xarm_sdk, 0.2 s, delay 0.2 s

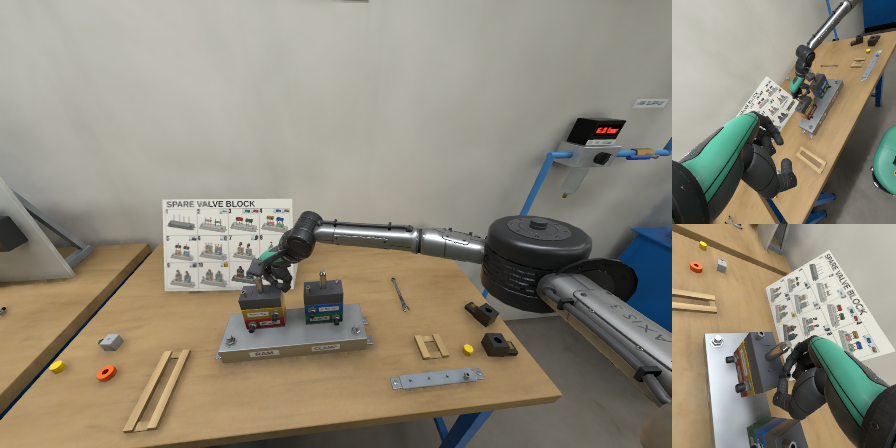R 547 83 163, 0 -2 -100, 70 71 -1, 2, tips 18 34 106, 18 60 108, 7 43 74, -10 41 66, -22 39 59. L 270 328 446, 0 0 -100, -86 51 0, 12, tips 17 -28 106, 17 -67 108, 6 -44 74, -10 -40 66, -21 -39 59. Base. Camera 115 -11 599, 85 -10 -52, -11 -99 1
right.set_servo_cartesian([546.6, 83.0, 162.6, -179.4, 0.9, 135.6])
right.set_gripper_position(22)
right.move_thumb(17.6, 34.2, 106.3)
right.move_index(18.3, 60.2, 107.9)
right.move_middle(6.7, 43.1, 74.0)
right.move_ring(-10.3, 40.6, 66.0)
right.move_little(-21.6, 39.0, 59.1)
left.set_servo_cartesian([270.5, 328.2, 446.2, -180.0, -0.1, -120.4])
left.set_gripper_position(108)
left.move_thumb(17.2, -27.9, 106.2)
left.move_index(17.2, -66.6, 108.0)
left.move_middle(6.3, -43.5, 74.0)
left.move_ring(-9.8, -40.2, 65.7)
left.move_little(-21.0, -38.7, 59.3)
base.move(0.0, 0.0, 0.0)

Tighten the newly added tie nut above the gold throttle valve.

right.set_servo_cartesian([548.6, 84.0, 163.1, -179.8, 0.5, 152.4])
right.set_gripper_position(0)
right.move_thumb(18.5, 40.1, 102.6)
right.move_index(20.2, 50.9, 103.4)
right.move_middle(6.7, 43.1, 73.0)
right.move_ring(-10.2, 40.5, 65.0)
right.move_little(-20.6, 39.0, 58.1)
left.set_servo_cartesian([270.4, 328.5, 446.2, -180.0, -0.1, -120.4])
left.set_gripper_position(109)
left.move_thumb(17.1, -27.8, 106.2)
left.move_index(17.1, -66.3, 108.0)
left.move_middle(6.0, -43.7, 74.6)
left.move_ring(-10.0, -40.0, 65.3)
left.move_little(-20.7, -38.8, 59.3)
